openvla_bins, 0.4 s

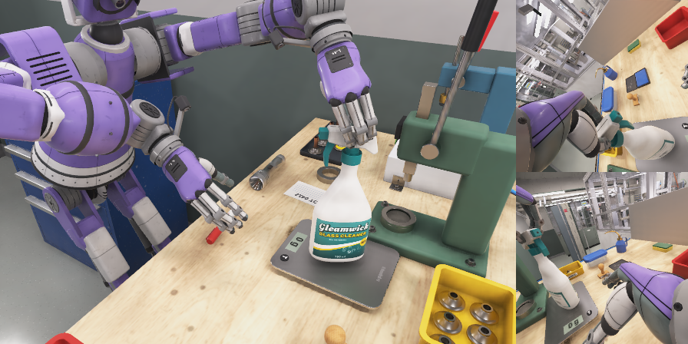R -45 50 704, 71 50 50, 23 51 -83, 96, tips 15 -13 123, 21 104 125, 4 106 125, -12 107 122. L 149 -60 608, 34 80 50, -2 -52 85, 18, tips 13 -30 124, 19 -62 125, 3 -63 125, -12 -63 121. Camera 555, 0 -85 -52

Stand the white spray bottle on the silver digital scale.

128 128 128 128 128 128 255 128 128 128 128 128 128 128 128 128 128 128 128 133 131 129 128 128 128 7 128 128 128 128 128 128 128 128 128 128 128 128
